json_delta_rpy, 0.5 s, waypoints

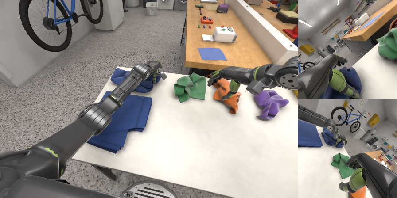R 503 -184 192, 14 11 -98, 76 62 18, 60, tips 15 10 125, 21 85 126, 4 84 125, -12 85 122, -27 87 109. L 737 90 52, 40 -9 -91, -89 20 -41, 96, tips 15 9 124, 21 -103 125, 4 -104 126, -13 -104 122, -27 -99 105. Base. Head 11 49. Camera 100 14 550, 64 13 -76, 20 -98 0

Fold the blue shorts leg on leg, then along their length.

{"right": {"position": {"x": 0.0, "y": -0.1, "z": 0.0}, "thumb": {"thumb_x": 0.1, "thumb_y": -0.3, "thumb_z": 0.0}, "index": {"index_x": 0.1, "index_y": 0.4, "index_z": 0.0}, "middle": {"middle_x": 0.0, "middle_y": 0.4, "middle_z": 0.0}, "ring": {"ring_x": 0.0, "ring_y": -0.2, "ring_z": 0.0}}, "left": {"position": {"x": 4.2, "y": -1.8, "z": -10.7}, "rotation": {"roll": 0.8, "pitch": 4.1, "yaw": 0.0}, "grip": 0.92, "thumb": {"thumb_x": 0.0, "thumb_y": -4.1, "thumb_z": 0.4}, "index": {"index_x": -0.1, "index_y": 3.2, "index_z": 0.3}, "middle": {"middle_x": 0.0, "middle_y": 3.9, "middle_z": 0.0}, "ring": {"ring_x": 0.1, "ring_y": 5.2, "ring_z": 0.0}, "little": {"little_x": -0.5, "little_y": 3.3, "little_z": 1.2}}, "base": {"forward": 0.0, "left": -0.1, "turn_left": 0.0}}
